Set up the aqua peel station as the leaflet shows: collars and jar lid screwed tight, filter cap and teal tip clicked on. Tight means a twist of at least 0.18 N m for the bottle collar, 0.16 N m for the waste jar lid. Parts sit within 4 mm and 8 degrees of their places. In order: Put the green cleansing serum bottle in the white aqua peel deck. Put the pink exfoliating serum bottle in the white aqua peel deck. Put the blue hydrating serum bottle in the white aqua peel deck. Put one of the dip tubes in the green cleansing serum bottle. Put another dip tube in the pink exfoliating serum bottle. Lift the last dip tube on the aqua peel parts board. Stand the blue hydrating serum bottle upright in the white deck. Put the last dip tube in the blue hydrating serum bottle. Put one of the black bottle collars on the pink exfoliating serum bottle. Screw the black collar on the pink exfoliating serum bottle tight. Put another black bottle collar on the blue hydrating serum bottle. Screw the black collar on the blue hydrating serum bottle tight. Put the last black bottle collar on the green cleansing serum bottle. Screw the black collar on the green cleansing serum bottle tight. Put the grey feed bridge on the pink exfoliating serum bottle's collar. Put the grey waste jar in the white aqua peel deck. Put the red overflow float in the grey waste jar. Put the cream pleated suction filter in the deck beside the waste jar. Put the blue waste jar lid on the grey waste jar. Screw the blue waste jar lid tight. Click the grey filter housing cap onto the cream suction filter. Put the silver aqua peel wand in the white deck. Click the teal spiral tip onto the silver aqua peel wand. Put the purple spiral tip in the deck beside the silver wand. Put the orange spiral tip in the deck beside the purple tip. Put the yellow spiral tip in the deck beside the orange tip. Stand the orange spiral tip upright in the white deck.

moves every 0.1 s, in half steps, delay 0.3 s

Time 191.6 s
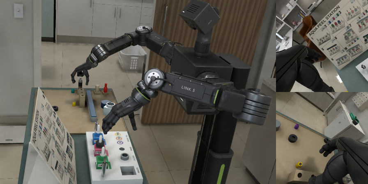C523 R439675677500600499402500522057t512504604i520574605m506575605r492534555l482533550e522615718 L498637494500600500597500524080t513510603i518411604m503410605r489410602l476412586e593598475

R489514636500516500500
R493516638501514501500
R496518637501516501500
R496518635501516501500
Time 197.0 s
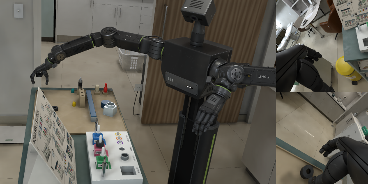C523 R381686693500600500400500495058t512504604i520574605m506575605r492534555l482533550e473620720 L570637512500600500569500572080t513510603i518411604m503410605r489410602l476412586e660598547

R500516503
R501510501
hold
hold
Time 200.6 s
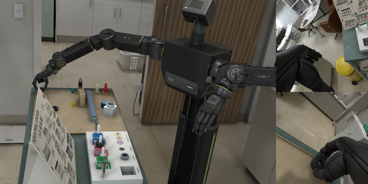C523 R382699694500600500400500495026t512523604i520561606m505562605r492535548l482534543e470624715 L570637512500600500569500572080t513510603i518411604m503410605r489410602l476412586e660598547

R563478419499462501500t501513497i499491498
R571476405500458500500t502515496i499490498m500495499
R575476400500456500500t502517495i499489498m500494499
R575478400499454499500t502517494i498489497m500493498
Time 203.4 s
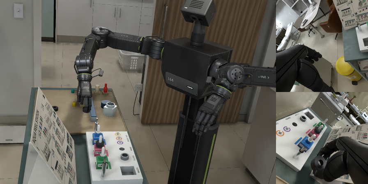C523 R463669587500600500527501404025t513524604i521560606m505562605r491536547l482535543e460614682 L570637512500600500569500572080t513510603i518411604m503410605r489410602l476412586e660598547

R547516440499472501500
R530524465497482500500
R515524487
R507516498499496499500
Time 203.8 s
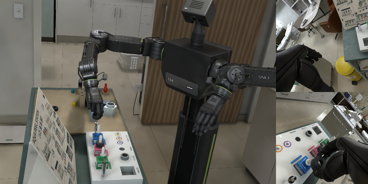C523 R474669572499600501549501413025t513524604i521560606m505562605r491536547l482535543e461615665 L570637512500600500569500572080t513510603i518411604m503410605r489410602l476412586e660599547

hold
hold
hold
hold
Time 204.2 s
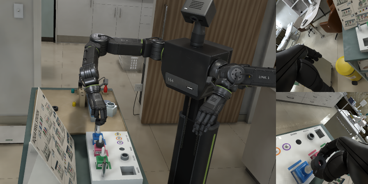C523 R476673570500600500553500415025t513524604i521560606m505562605r491536547l482535543e461618662 L570637512500600500569500572080t513510603i518411604m503410605r489410602l476412586e660599547

hold
R499498504
R497498506
hold
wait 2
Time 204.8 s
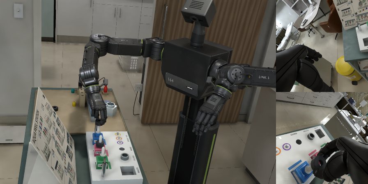C523 R475673570500600500553500415025t513524604i521560606m505562605r491536547l482535543e461618662 L570637512500600500569500572080t513510603i518411604m503410605r489410602l476412586e660599547

R500504503497500500500
R499510504494500497500
R499516504493500496500
R499518504493500496500t501519494
R500520503
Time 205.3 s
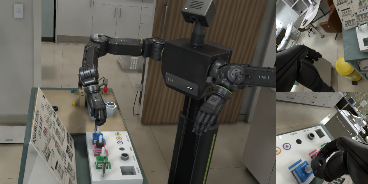C523 R475673570500600499553499415025t513524604i521560606m505562605r491536547l482535543e461618663 L570637512500600500569500572080t513510603i518411604m503410605r489410602l476412586e660599547

R500518503
R500516503499500499500
R501512501
R501508501
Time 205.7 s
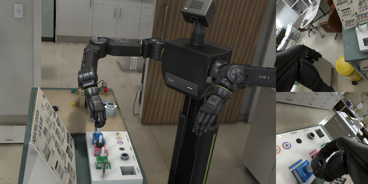C523 R475677570502600496553495415025t512524604i521560606m505562605r491536547l482535543e461621664 L570637512500600500569500572080t513510603i518411604m503410605r489410602l476412586e660599547

R501506501
R499506501t503519493
R499508501
R500512503
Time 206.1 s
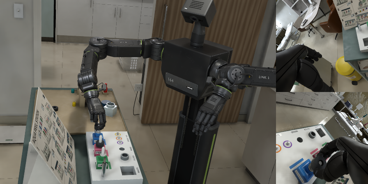C523 R475679570503600495553495415025t512524604i521560606m505562605r491536547l482535543e461623664 L570637512500600500569500572080t513510603i518411604m503410605r489410602l476412586e660599547

R502518504
R502516504501500501500
R502514504503500503500
R500510503504500504500e502494489
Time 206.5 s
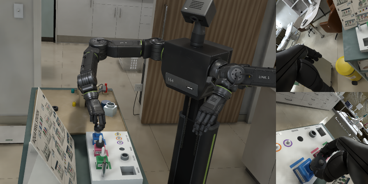C523 R475681570503600495552495415025t512524604i521560606m505562605r491536547l482535543e461624663 L570637512500600500569500572080t513510603i518411604m503410605r489410602l476412586e660599547

R500510503504500504500e502492486
R500510500506500503500
R501510501506500503500
R500510503t504518494
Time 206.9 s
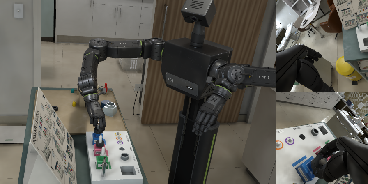C523 R475683570501600497553497415025t512524604i521560606m505562605r491536547l482535543e461623662 L570637512500600500569500572080t513510603i518411604m503410605r489410602l476412586e660599547

hold
hold
hold
R499504501501538501500
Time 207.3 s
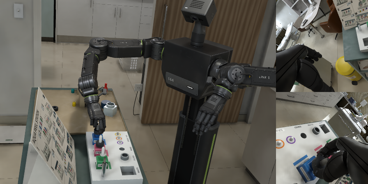C523 R475684570500600500553500415024t513524603i521559606m505562605r491536547l482535543e462623661 L571637512500600500569500572080t513510603i518411604m503410605r489410602l476412586e660599547

R497506503501576501500
R499506504500598500500t501518494m501494499e498452511
R499504504499600499500e499474507
R500504503499604499500t500519493
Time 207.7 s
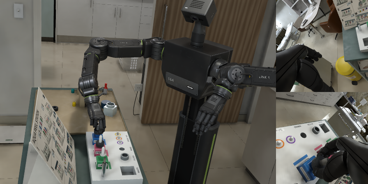C523 R475684570499600501542501409024t514524604i521559606m505562605r491536547l482535543e461619662 L571637512500600500569500572080t513510603i518411604m503410605r489410602l476412586e660598547

R497504500497610500500
R496504502497616500500
R496504502499618501500t502518494i497488497m500493499e516512441
R496504502499618501500e525494420
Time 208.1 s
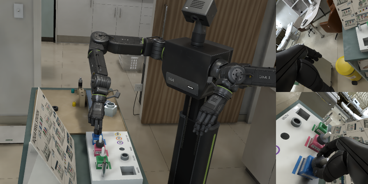C523 R476684570500600502483502402024t513524603i521559606m506562605r491536547l482535543e461617662 L571637512500600500569500572080t513510603i518411604m503410605r489410602l476412586e660598547

R497506503500618503500e538462399
R497506503500618503500e552438390
R495506506501618501500t502517495i498489497e567426385
R493504507501596501500t501508498i499495499m500497500e562440408
